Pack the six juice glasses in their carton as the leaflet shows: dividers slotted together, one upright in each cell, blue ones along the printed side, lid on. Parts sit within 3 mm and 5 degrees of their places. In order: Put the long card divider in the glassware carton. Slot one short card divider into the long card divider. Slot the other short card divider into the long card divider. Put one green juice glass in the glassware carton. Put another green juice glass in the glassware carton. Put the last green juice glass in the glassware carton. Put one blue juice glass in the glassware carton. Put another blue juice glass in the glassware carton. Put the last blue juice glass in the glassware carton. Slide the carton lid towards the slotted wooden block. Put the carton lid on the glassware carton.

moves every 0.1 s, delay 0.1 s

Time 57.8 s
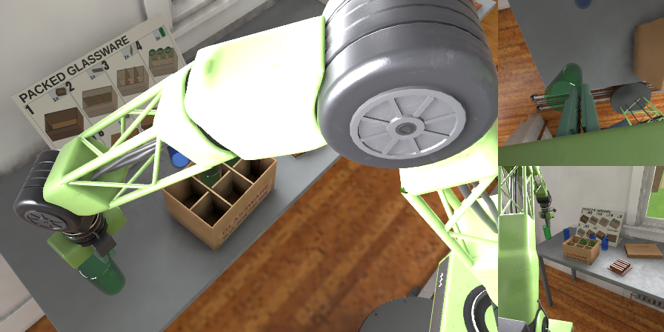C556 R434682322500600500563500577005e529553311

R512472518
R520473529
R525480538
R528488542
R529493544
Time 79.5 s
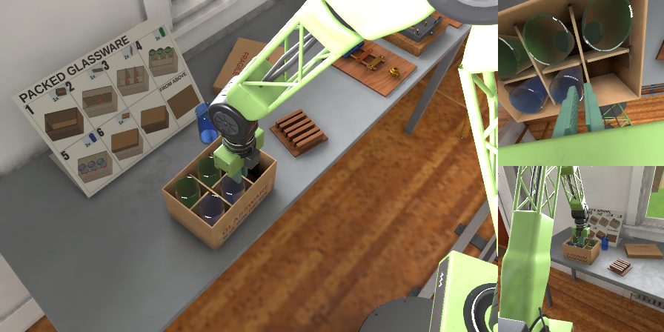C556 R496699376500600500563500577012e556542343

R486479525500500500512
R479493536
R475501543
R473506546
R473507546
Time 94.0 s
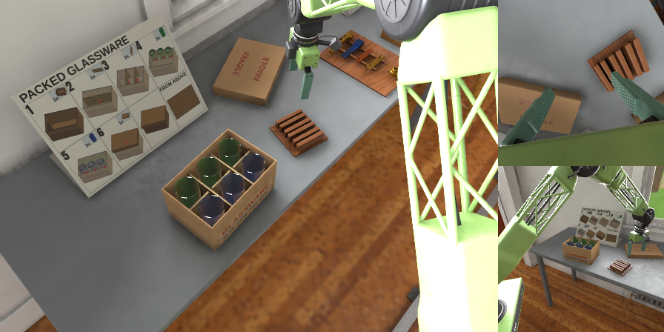C556 R534701460500600500518500402104e557571368

R459507532500517500500
R458507532501518500500
R458507531501518500500
R461506528501516501500
R467506526501514501500
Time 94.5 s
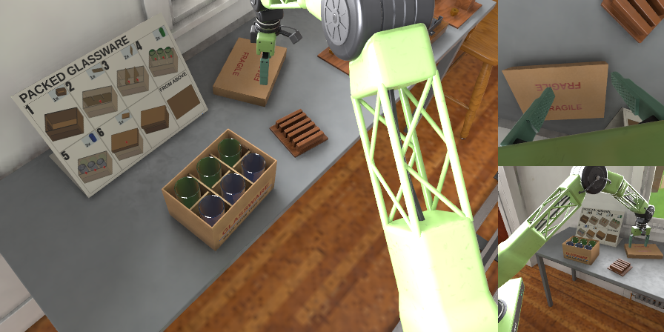C556 R511704477501600500484500401104e543589379

R476504518501510500500
R485503511500506500500
R494501505
R499500502
hold
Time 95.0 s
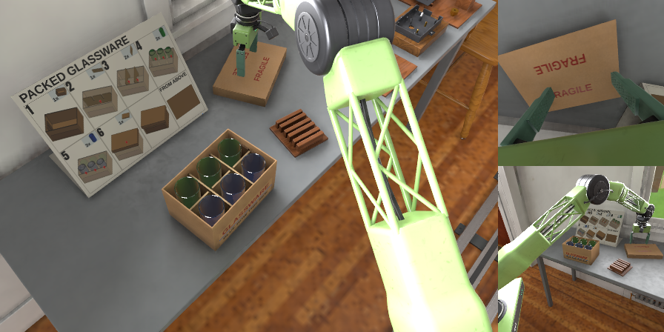C556 R500706485500600500468500405104e537600385

hold
hold
R501506500
R501514501
R501523501
R501527501
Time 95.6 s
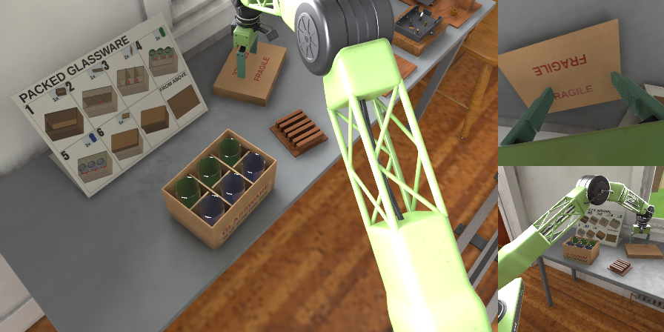C556 R500709486500600500469500405104e537601386

R501523500
R501515500501500500500
R505507502501498500500
R510505504500496500500
R518505507500492500500
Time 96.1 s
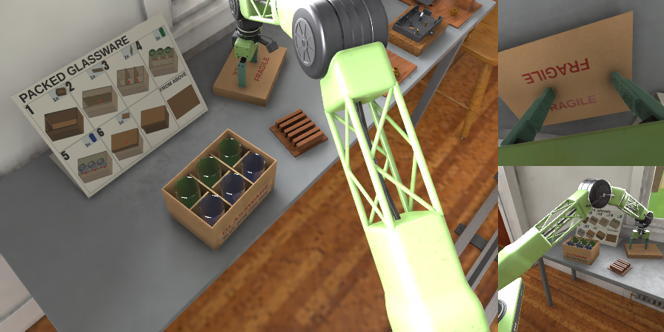C556 R501717486500600500470500405103e536605388

R522505508500489500500
R524505509500487500500
R522505508500487500500
R520505506500487500500
R519505505500487500500
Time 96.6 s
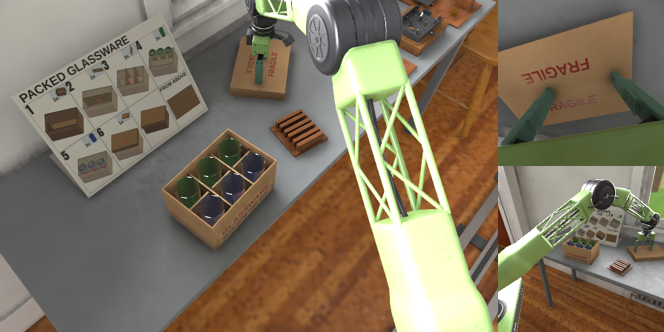C556 R512717490500600500489500401103e543605390

R519505505500487500500
R518505504500487500500
R517505503500487500500
R516505503500486500500
R516505503500486499500
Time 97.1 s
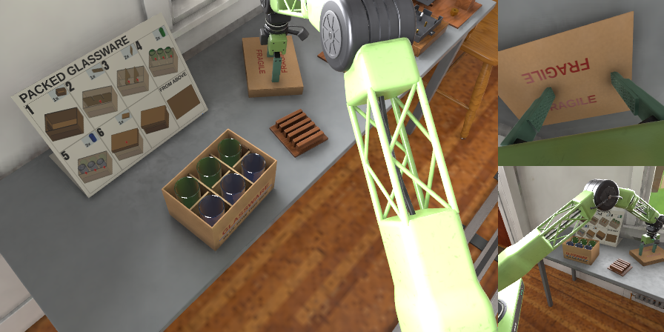C556 R521717492499600500512500401103e548604391

R516505502500487500500
R516505501500487500500
R516505501500486500500
R515505500500486500500
R516505499500487500500
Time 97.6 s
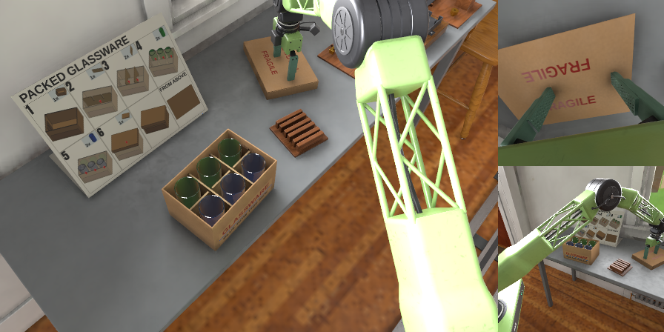C556 R529717493500600500536500407103e553603392

R516505498500487500500
R516505497500487500500
R518505495500487500500
R519505493500486500500
R522505491500486500500
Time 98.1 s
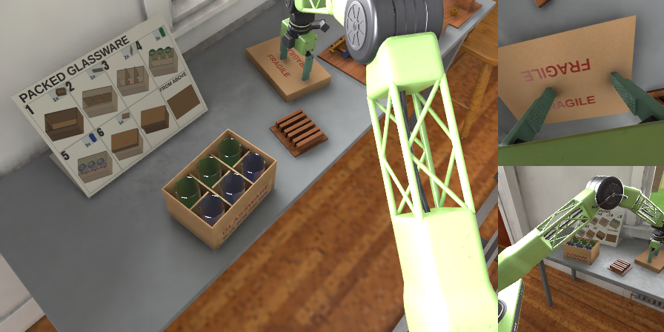C556 R538717492500600500557500418103e558601391

R524505487500487500500
R527505482500489500500
R528505477500491500500
R529505473500494500500
R528505472500497500500
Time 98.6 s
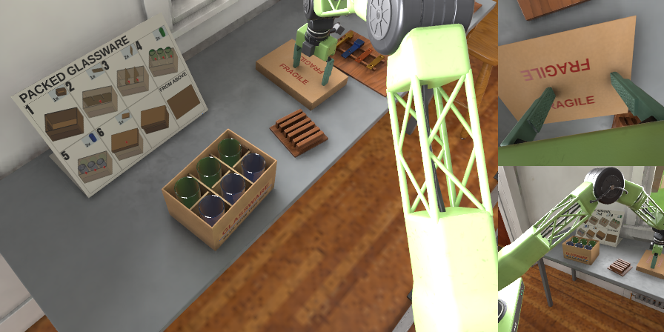C556 R551717484500600500573500432102e566592387

R525505470500500500500
R524505469500503500500
R523505468500505501500
R522505467500507501500
R521505467500508500500
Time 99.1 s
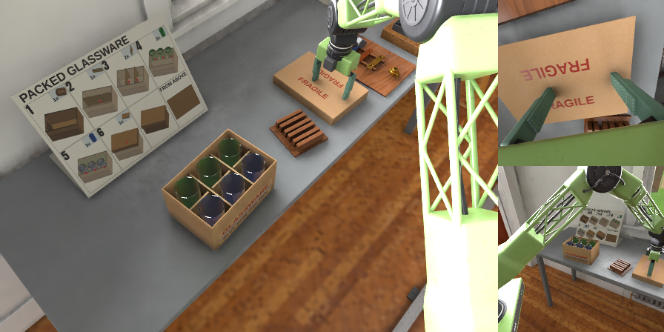C556 R564717468500600500573500431101e573581380

R519505469500509500500
R515505475500507501500
R510505482500505501500
R505505491
hold
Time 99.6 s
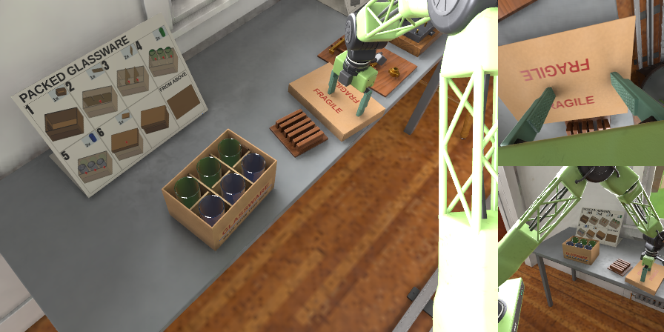C556 R572717455500600500563500423102e578573373

hold
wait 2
R503505495500502500500
R506505490500503500500
R508505488500503500500
R508505489500503500500
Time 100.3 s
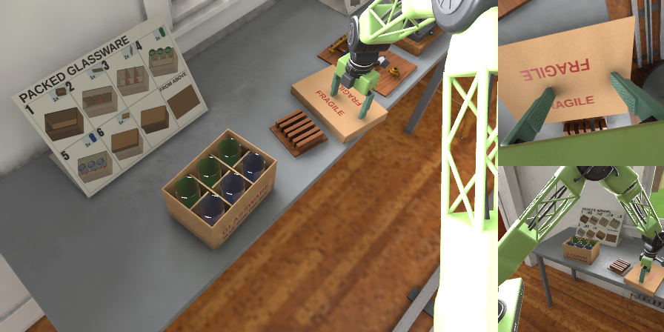C556 R574717452500600500561500421102e579571372

R507505488500505500500
R505505488500507500500
R502505491500507501500
R501505494500506501500
R500505497
